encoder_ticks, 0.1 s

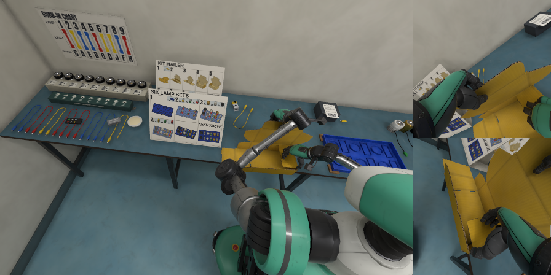R joints 50 37 -65 112 44 -69 18, 434 -26 897, -2 -12 -99, 68 73 -10, 67, tips 15 6 124, 21 88 125, 4 88 125, -13 88 122, -27 87 110. L joints 49 19 -39 109 17 -102 45, 527 78 1050, 5 0 -100, -100 -7 -5, 0, tips 16 -44 124, 22 -56 125, 5 -57 122, -12 -57 120, -27 -56 109. Torso joints 314. Base. Camera -83 385 1746, 58 4 -82, 13 -99 5
2617,2472,1303,3323,2549,1266,2255,67,15,6,124,21,88,125,4,88,125,-13,88,122,-27,87,110,2602,2267,1609,3291,2239,883,2561,0,16,-44,124,22,-56,125,5,-57,122,-12,-57,120,-27,-56,109,314,0,0,2048

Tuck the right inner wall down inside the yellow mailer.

2639,2487,1292,3294,2630,1314,2141,67,15,6,124,21,89,125,4,88,125,-13,88,122,-27,90,108,2601,2267,1609,3290,2239,886,2560,0,18,-68,112,19,-34,114,5,-55,122,-12,-55,120,-27,-56,109,314,0,0,2048
